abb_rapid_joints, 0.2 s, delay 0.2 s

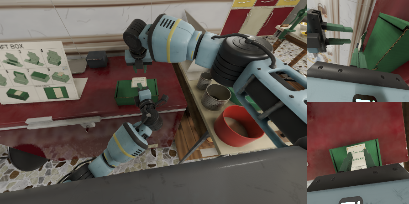R joints 115 4 -94 58 77 -77 60, 663 -14 158, 34 0 -94, -6 -100 -2, 34. L joints 50 -2 -55 90 -59 -71 -20, 591 -2 119, 98 18 -4, -4 0 -100, 0. Torso joints 438. Base. Head -8 52. Camera 171 -11 521, 61 -9 -79, -14 -99 0
T_ROB_R: MoveAbsJ [115.0,4.0,-93.5,58.4,76.8,-77.0,60.0], vmax, fine, tool0;
T_ROB_R: g_MoveTo 34.4;
T_ROB_L: MoveAbsJ [50.2,-2.3,-54.9,90.1,-59.5,-70.7,-19.7], vmax, fine, tool0;
T_ROB_L: g_MoveTo 0.3;
Set_torso [438.3];
Set_base [0.0,0.0,0.0];
Set_head [-8.1,52.1];

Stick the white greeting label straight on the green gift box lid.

T_ROB_R: MoveAbsJ [114.6,1.5,-93.7,54.8,76.4,-76.9,58.9], vmax, fine, tool0;
T_ROB_L: MoveAbsJ [50.0,-2.7,-55.2,89.1,-60.0,-70.5,-18.8], vmax, fine, tool0;
T_ROB_L: g_MoveTo 0.0;
Set_base [0.1,0.0,0.0];
